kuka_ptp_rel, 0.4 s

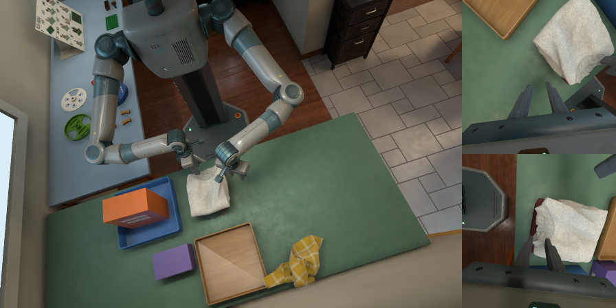R joints 67 27 -83 115 61 -94 -5, 533 -72 119, 15 0 -99, 99 0 15, 31. L joints 69 25 -72 93 71 -99 28, 634 112 158, 0 0 -100, -58 -82 0, 39. Torso joints 777. Base. Camera 1002 174 1244, -40 -5 -91, 23 96 -16

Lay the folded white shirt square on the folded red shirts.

R: PTP_REL {A1 0.12, A2 1.84, A3 -0.01, A4 1.90, A5 -0.87, A6 -0.03, A7 0.02}
L: PTP_REL {A1 0.21, A2 -0.85, A3 -1.62, A4 2.81, A5 0.34, A6 0.27, A7 -10.03}
L: GRIP(34.3)
